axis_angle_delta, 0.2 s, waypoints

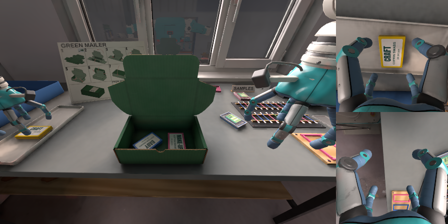R 340 -235 877, 0 -1 -100, 70 -72 0, 97, tips 0 -55 123, 55 0 123, 0 55 123, -55 0 123. L 454 480 790, 0 0 -100, -70 -72 0, 95, tips 0 54 123, 54 0 123, 0 -54 123, -55 0 123. Base. Head 0 35. Camera 165 0 1041, 82 0 -57, 0 -100 0

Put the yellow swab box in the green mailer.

right position: 0.0 0.0 0.0; gripper: 9.8; thumb: 0.0 0.0 0.0; index: 0.0 0.0 0.0; middle: 0.0 0.0 0.0; ring: 0.0 0.0 0.0
left position: 0.0 0.0 -2.4; rotation: 0.07 -0.06 1.00 0.6; gripper: 9.5; thumb: 0.0 0.0 0.0; index: 0.0 0.0 0.0; middle: 0.0 0.0 0.0; ring: 0.0 0.0 0.0
base: 0.0 0.0 0.0
